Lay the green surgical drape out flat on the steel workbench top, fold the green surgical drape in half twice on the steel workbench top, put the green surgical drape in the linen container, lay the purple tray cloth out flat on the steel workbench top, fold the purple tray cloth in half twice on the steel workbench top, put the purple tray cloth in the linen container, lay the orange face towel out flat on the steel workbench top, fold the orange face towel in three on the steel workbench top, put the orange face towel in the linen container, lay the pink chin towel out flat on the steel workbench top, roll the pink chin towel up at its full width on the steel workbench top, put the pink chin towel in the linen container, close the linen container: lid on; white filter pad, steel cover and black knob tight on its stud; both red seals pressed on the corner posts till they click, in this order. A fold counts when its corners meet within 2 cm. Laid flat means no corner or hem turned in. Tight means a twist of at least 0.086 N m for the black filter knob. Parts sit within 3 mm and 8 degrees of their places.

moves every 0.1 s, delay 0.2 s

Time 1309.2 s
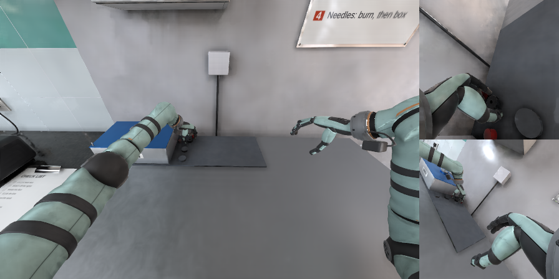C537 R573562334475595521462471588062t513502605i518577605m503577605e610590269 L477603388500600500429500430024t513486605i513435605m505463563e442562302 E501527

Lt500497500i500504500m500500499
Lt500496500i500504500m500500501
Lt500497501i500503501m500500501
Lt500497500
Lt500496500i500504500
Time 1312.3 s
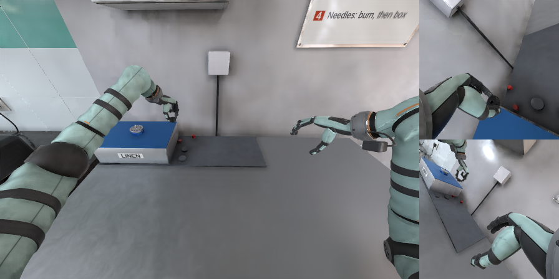C537 R573562334475595521462471588062t513502605i518577605m503577605e610590269 L458569381500600501448500414012t512477604i513443605m505462553e418553299 E501527

L470499494500494500500
L470498494500494500500
L470498494500493500500
L471499494500493500500
L471499495500494500500
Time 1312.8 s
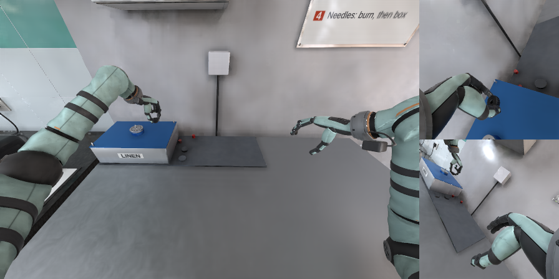C537 R573562334475595521462471588062t513502605i518577605m503577605e610590269 L443569379500600500458500409012t512477604i513443605m505462553e409554295 E501527

L471498495499494500500
L472498495499494500500
L478499497500495500500
L486498498500497500500
L493498498
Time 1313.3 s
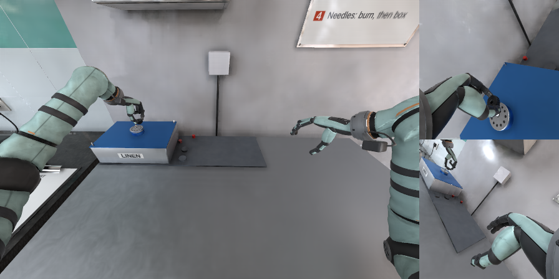C537 R573562334475595521462471588062t513502605i518577605m503577605e610590269 L425569376501600499471500404012t512477604i513443605m505462553e401554289 E501527

L498498498500499501500
hold
L500498498501500500500
hold
hold
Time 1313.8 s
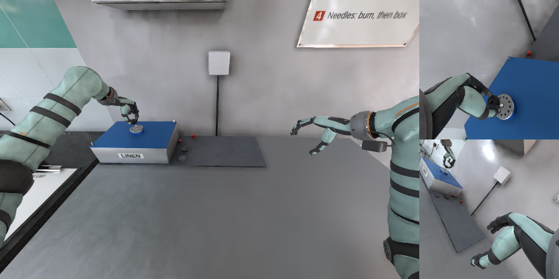C537 R573562334475595521462471588062t513502605i518577605m503577605e610590269 L423569376500600499473499404012t512477604i513443605m505462553e400554289 E501527

hold
hold
L501499500
L502499501
hold
hold
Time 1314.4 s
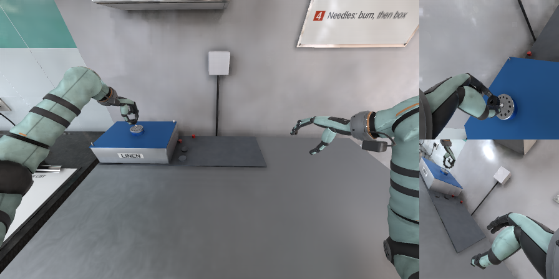C537 R573562334475595521462471588062t513502605i518577605m503577605e610590269 L423569376500600500473500404012t512477604i513443605m505462553e400554289 E501527

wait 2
L500499498
L500500498
L499500499
L499501499
L500501498
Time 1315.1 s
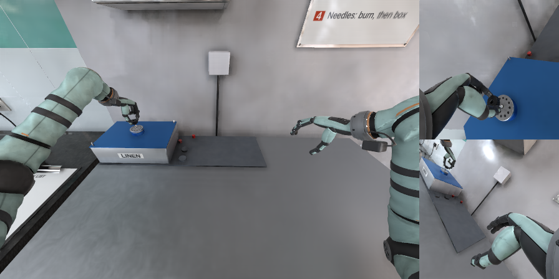C537 R573562334475595521462471588062t513502605i518577605m503577605e610590269 L423569376500600500473500404012t512477604i513443605m505462553e400554289 E501527

L500501498
L500501499
L501501499
L501501498
L500501498
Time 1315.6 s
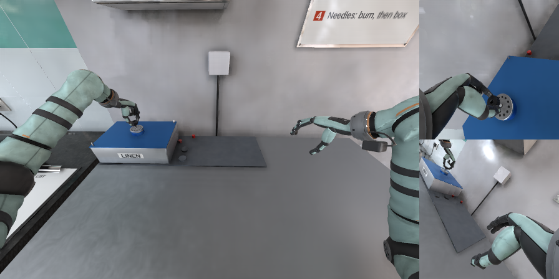C537 R573562334475595521462471588062t513502605i518577605m503577605e610590269 L423571377500600500473500404012t512477604i513443605m505462553e400555289 E501527

L500501499
L500501499
L500501499
L500501499
L500501498
